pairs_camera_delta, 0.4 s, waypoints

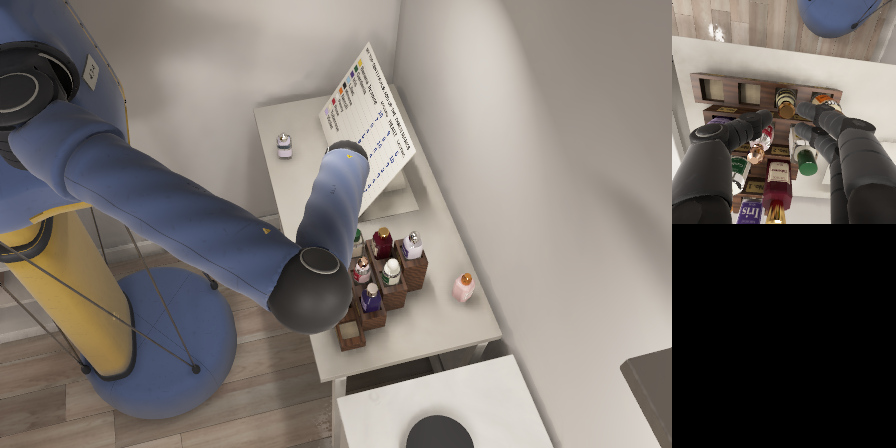R -4 74 1532, -1 56 83, -30 -79 53, 30, tips 0 -27 176, 15 26 178, -15 26 177. Base. Camera 1456, 1 -55 -83

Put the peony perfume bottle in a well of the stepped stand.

position x=+1 y=-9 z=-14 rotation rx=-0.1 ry=-0.1 rz=+0.1 grip=+1 thumb thumb_x=+0 thumb_y=-1 thumb_z=+0 index index_x=+0 index_y=+0 index_z=+0 middle middle_x=+0 middle_y=+1 middle_z=+1 | base forward=+0 left=+0 turn_left=+0.0
